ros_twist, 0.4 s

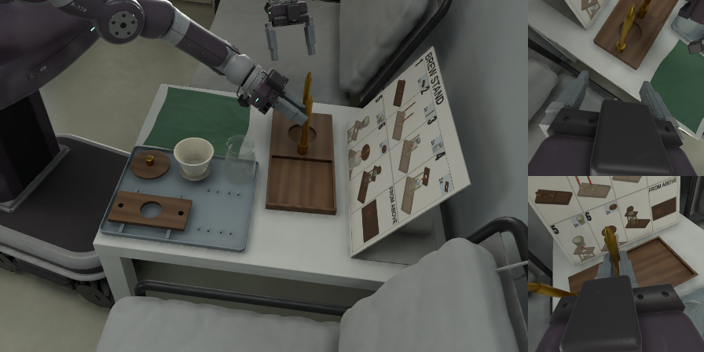R 589 182 130, 91 -5 -41, -5 -100 1, 15. L 495 405 138, 39 -48 -79, -78 -63 0, 94. Base. Camera 743 -652 844, -18 65 -74, 94 34 6

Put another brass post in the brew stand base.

right_twist: {linear: {x: 0.001, y: -0.003, z: -0.035}, angular: {x: 0.00, y: 0.00, z: 0.00}}
right_gripper: {position: 0.000}
left_twist: {linear: {x: 0.000, y: 0.000, z: 0.000}, angular: {x: 0.00, y: 0.00, z: 0.00}}
left_gripper: {position: 0.094}
cmd_vel: {linear: {x: 0.000, y: 0.000}, angular: {z: 0.000}}
